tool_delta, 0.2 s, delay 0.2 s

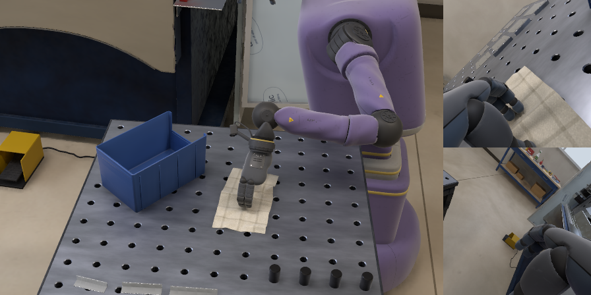R 123 766 1779, 0 100 0, -98 0 18, 83, tips 17 -11 104, 26 92 107, 7 92 107. L 84 1000 1126, -1 100 1, 22 0 97, 40, tips 17 -13 105, 26 -68 106, 7 -68 106. Camera 1815, 1 60 80, 100 -2 0

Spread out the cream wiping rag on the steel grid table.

R500500500500500500500 L499500502499500500490t500496500i500506500m500506500
